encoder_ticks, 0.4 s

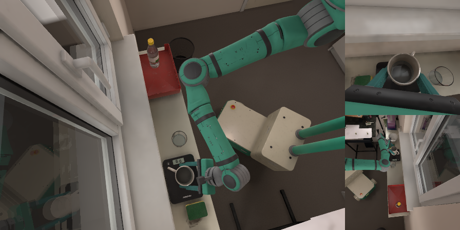R joints -42 73 -98 103 38 -102 -67, 180 640 854, 51 32 -80, 52 -85 -1, 80. Camera 224 646 1686, 17 -26 -95, -85 -53 -1
1567,2881,935,3215,2478,892,1284,80

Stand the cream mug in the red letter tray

1705,2944,908,3370,2529,875,1310,69
